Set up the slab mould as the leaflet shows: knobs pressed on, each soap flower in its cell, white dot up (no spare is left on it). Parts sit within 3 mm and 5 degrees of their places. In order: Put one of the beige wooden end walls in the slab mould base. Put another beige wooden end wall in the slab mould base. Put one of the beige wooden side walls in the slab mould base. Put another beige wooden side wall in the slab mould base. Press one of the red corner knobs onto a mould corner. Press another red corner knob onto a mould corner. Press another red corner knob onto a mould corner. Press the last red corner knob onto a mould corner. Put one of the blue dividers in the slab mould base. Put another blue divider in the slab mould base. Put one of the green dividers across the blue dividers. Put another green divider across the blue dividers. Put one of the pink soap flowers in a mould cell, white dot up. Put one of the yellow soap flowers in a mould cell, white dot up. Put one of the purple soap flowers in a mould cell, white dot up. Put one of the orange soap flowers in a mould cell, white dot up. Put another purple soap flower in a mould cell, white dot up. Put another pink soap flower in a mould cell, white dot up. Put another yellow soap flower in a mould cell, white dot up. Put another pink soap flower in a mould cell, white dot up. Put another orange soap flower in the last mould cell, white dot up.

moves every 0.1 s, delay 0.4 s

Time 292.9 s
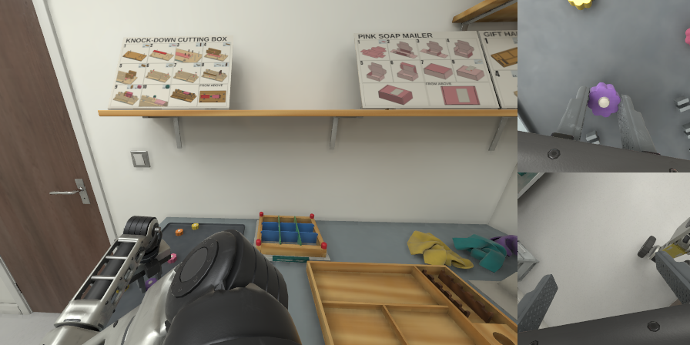C518 R571557163474588461416500554110e553509120 L424626350486598512566500575033e434591274 E580518

L539496527500513499500
L538496527500513499500
L537494528500513500500
L537491528501513500500
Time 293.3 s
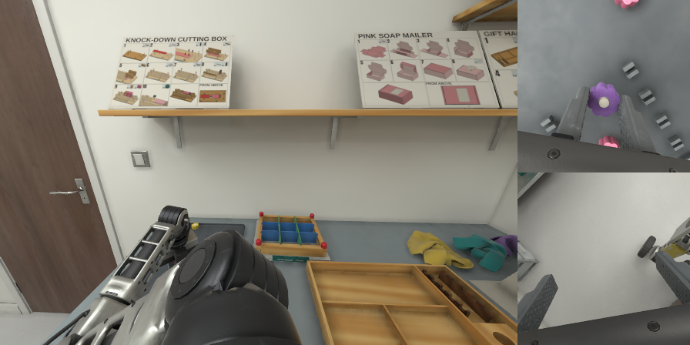C518 R571557163474588461416500554110e553509120 L439625361489598514578501562033e435592287 E580518

L536489528501512500500
L535488528500512500500
L535488529500513500500e516492536
L535489529500513500500e518492535
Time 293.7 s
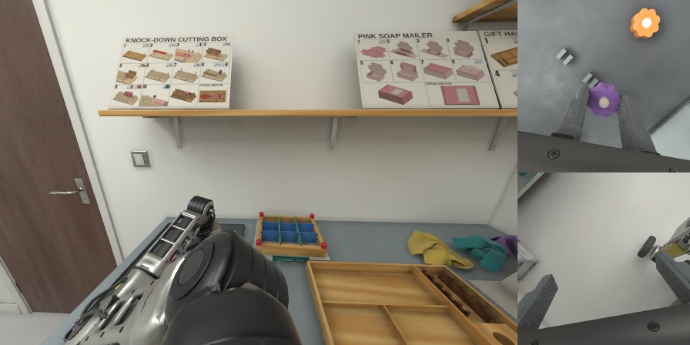C518 R571557163475588461416500554110e553509120 L456623373492598515589500545033e438591302 E580518

L535489528500512499500
L537490526500511499500
L539493523501510500500
L542496519501508500500
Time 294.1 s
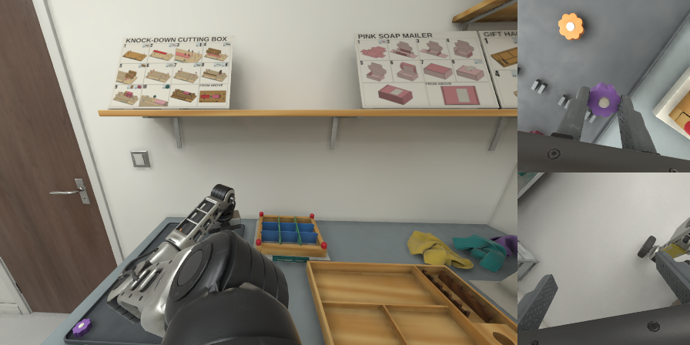C518 R571557163475588461416500554110e553509119 L471618386495598517596501527033e444587318 E580518

L544499517501507500500
L544500515500506500500
L544500514500506499500
L544500514500506499500
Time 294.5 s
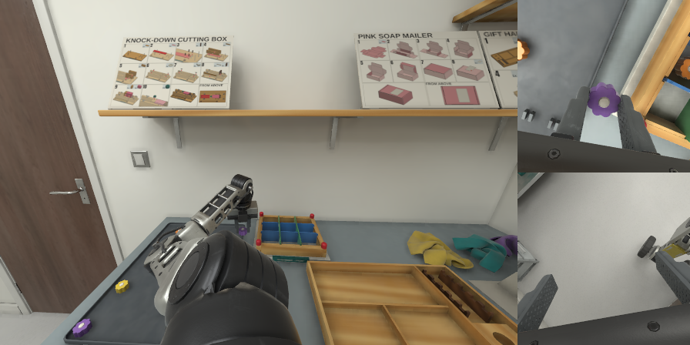C518 R571557163474588461416500554110e553509119 L488614397498598517599501511033e453582331 E580518

L544500514500506500500
L544501513500506500500
L541503512501504499500
L535504511501503499500
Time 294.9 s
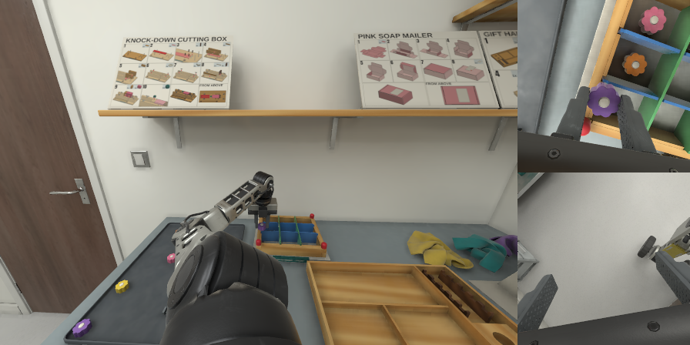C518 R571557163475588461416500554110e553509119 L510615404499599517600500501033e464576341 E580518

L527505509
L519505506
L509503503
L503501501
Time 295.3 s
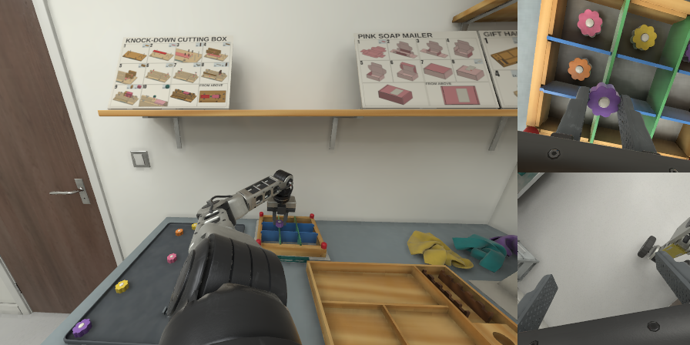C518 R571557163475588461416500554110e553509119 L525615409500598517600501495033e476566349 E580518

hold
hold
L500502499
L500506498
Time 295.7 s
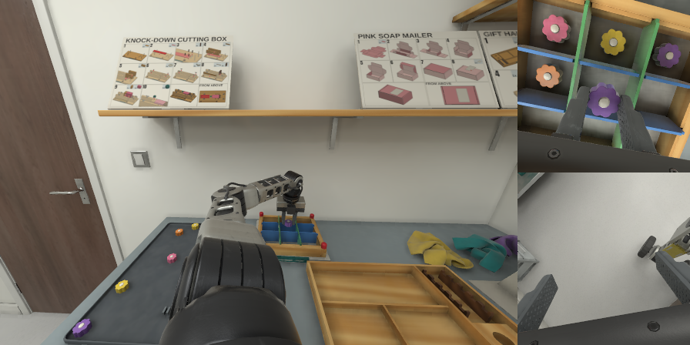C518 R571557163475588461416500554110e553509120 L532617412501598518600501494033e480561351 E580518

L500510499
L500513500
L500515500
L500516500
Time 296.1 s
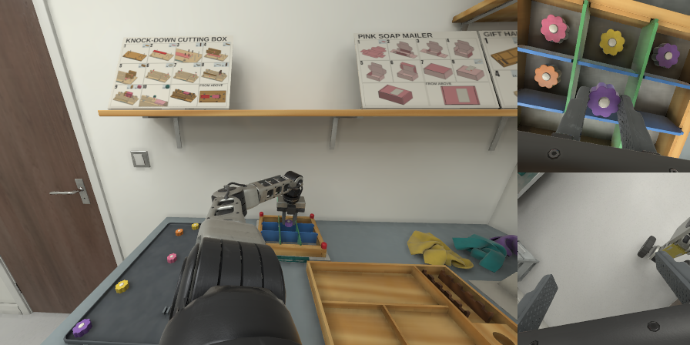C518 R571557163474588461416500554110e553509120 L532618411501598518600500494033e480562351 E580518

L501516500
L500516500
L500514500
L500511500
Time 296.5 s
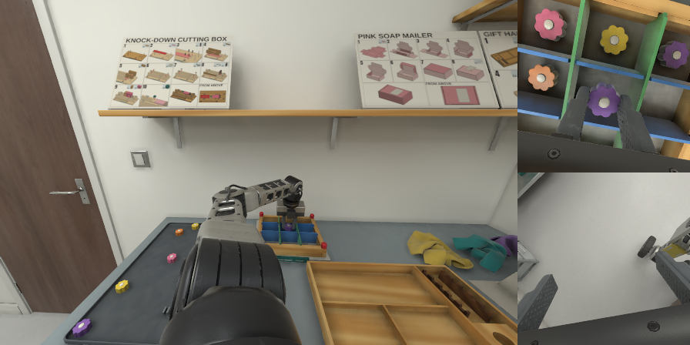C518 R571557163474588461416500554110e553509120 L532624411501598518600500494033e481563351 E580518

L500508500
L500506500
L500504500
L500503500
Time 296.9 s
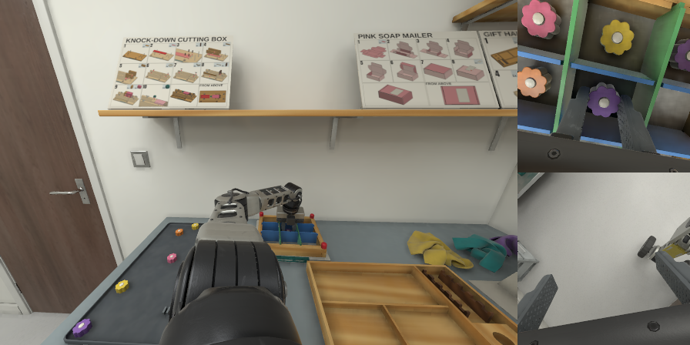C518 R571557163474588461416500554110e553509119 L532630411501598517600500494033e482566351 E580518

hold
hold
hold
L500501500500500500514
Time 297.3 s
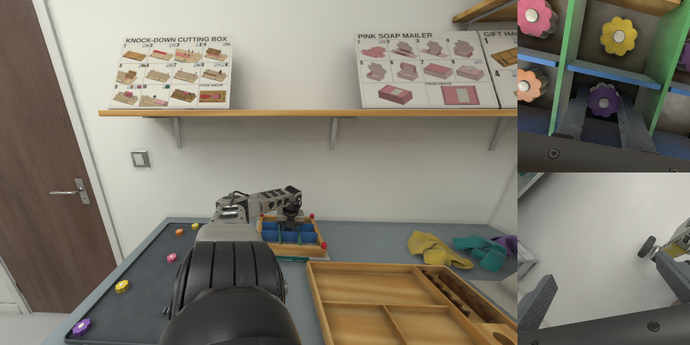C518 R571557163474588461416500554110e553509120 L532632411501598518600500494033e482567350 E580518

L500501500500500500505
hold
L500500500500500500496
hold
L500500500500500500497
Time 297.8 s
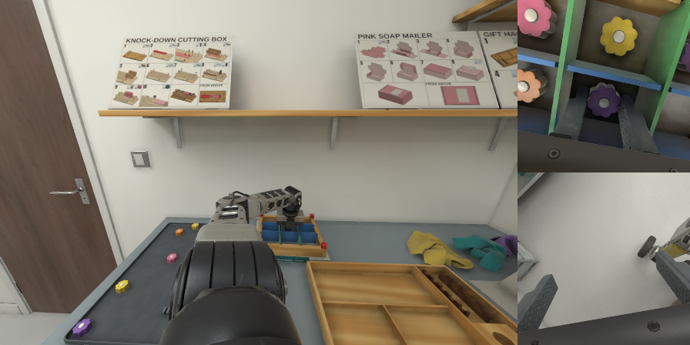C518 R571557163474588461416500554110e553509120 L532633411501598518600500494044e482567350 E580518

hold
hold
hold
hold
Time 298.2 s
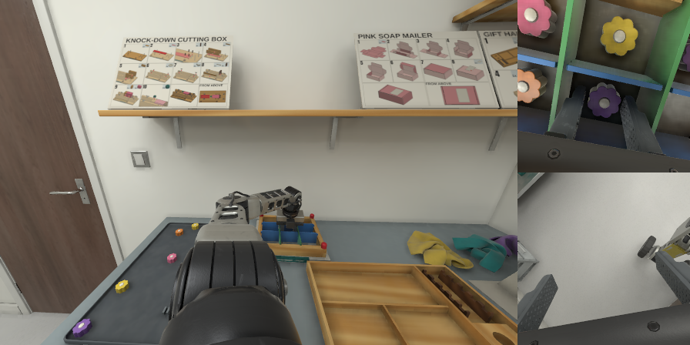C518 R571557163474588461416500554110e553509120 L532633411501598518600500494037e482567350 E580518

L500497500
L500493500
L500487500
L500484500
L500481500
L500479500
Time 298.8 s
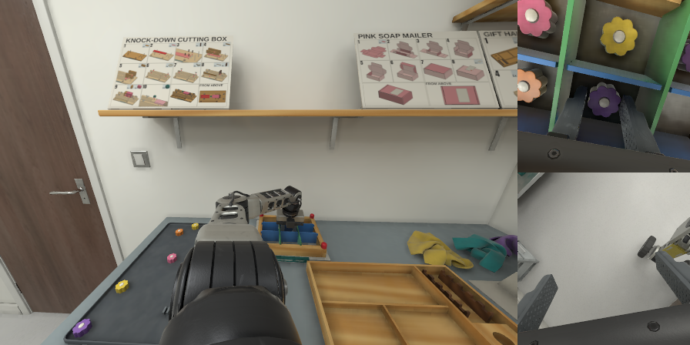C518 R571557163474588461416500554110e553509119 L532631411501598518600500494037e482566350 E580518

L500478500
L500479500500500500508
L493484498
L486490496
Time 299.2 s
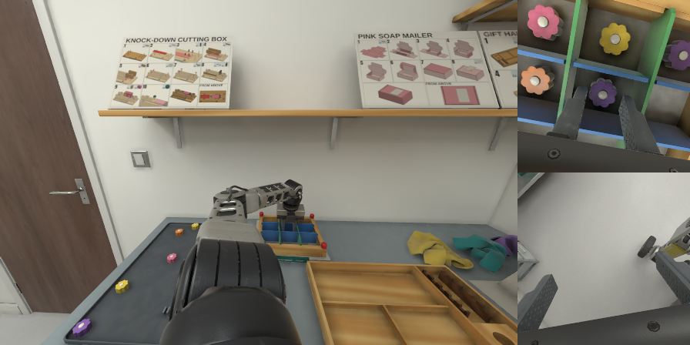C518 R571557163474588461416500554110e553509120 L532622411501598518600500494037e480562351 E580518

L479496495500498500500
L475499494500497500500
L467500492501496500500
L459499491502494500500
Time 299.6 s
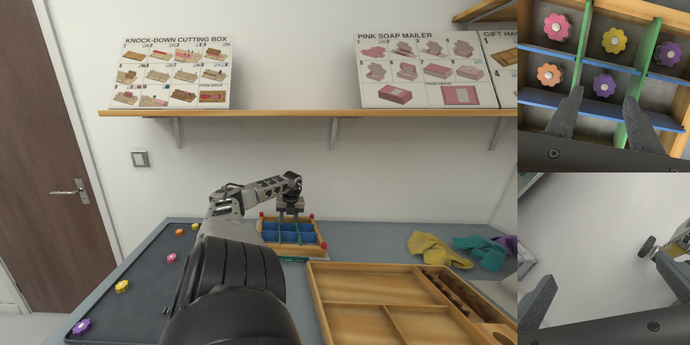C518 R571557163474588461416500554110e553509120 L529616410501598518600500494045e477563350 E580518

L455499490501493501500
L455499490501494501500
L456500489502494501500
L456501488502494500500
